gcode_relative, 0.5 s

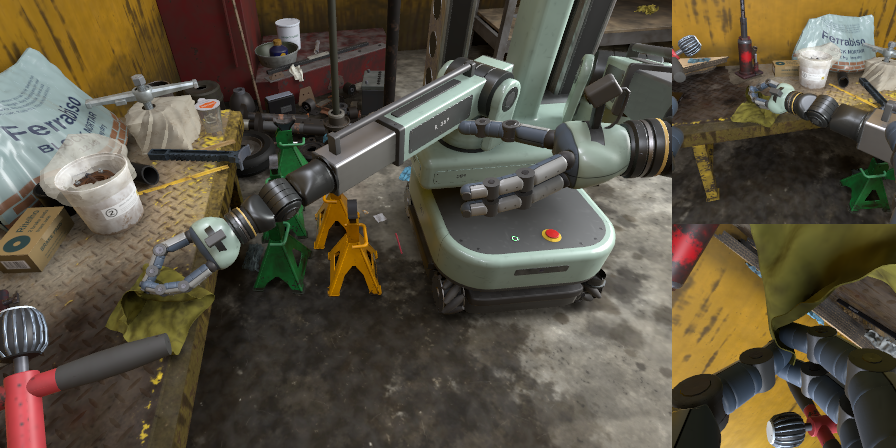R 494 -824 540, 52 -83 -17, 59 50 -63, 0, tips 0 -4 146, 12 5 148, -12 1 146. L 540 -370 759, -27 -95 -18, -96 28 0, 126, tips 0 75 145, 12 -74 147, -12 -74 147. Camera 916 -546 1024, -73 3 -68, 8 100 -4

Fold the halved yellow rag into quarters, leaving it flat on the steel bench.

T1 G91 G1 X-4.3 Y-4.5 Z19.1 A-1.8 B-5.1 C-2.5 S0.6
